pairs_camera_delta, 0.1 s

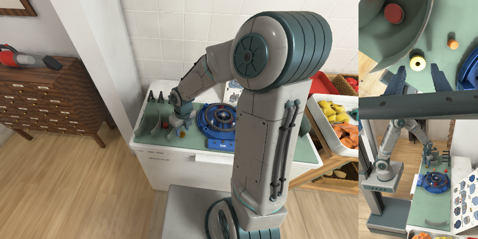R 14 51 726, 0 62 78, 79 -48 38, 45. Base. Camera 660, 0 -62 -78

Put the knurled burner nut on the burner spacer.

position x=+0 y=+1 z=+1 rotation rx=+0.2 ry=+0.1 rz=+0.1 | base forward=+0 left=+0 turn_left=+0.0
